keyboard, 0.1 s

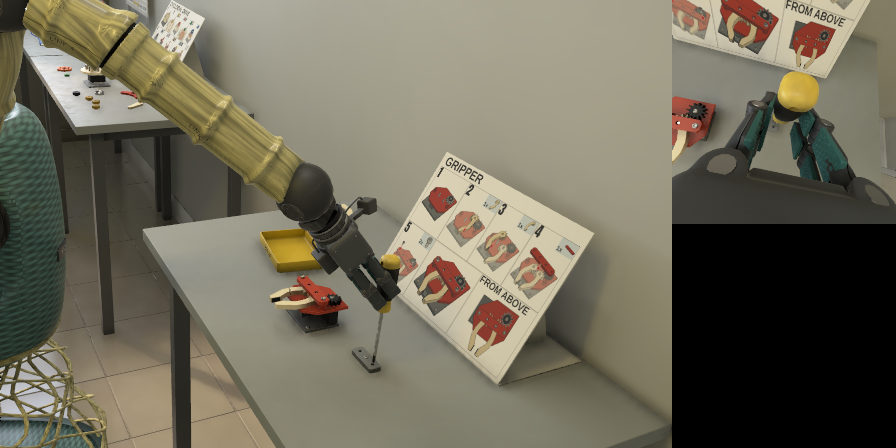R 110 606 1105, 55 79 25, 41 1 -91, 31. Base. Camera 769, 3 41 91, 100 -7 0

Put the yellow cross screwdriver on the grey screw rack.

> f2 x31
